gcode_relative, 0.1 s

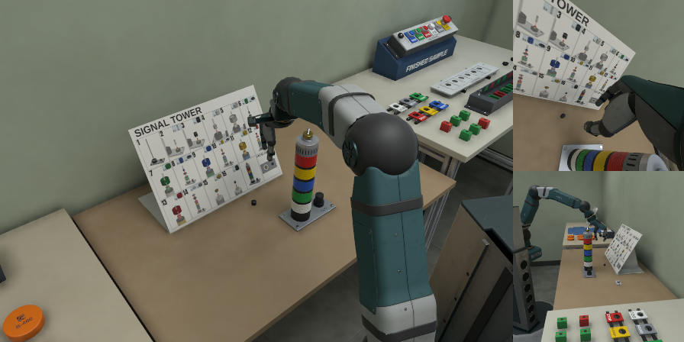R 146 -601 207, 4 6 -100, 5 -100 -6, 24, tips 15 20 124, 15 74 125, 7 44 74. Base. Camera 329 284 827, -14 -78 -61, -99 17 1

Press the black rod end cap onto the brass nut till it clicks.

G91 G1 X6.1 Y-4.2 Z-22.1 A-0.5 B0.5 C1.2 S23.7
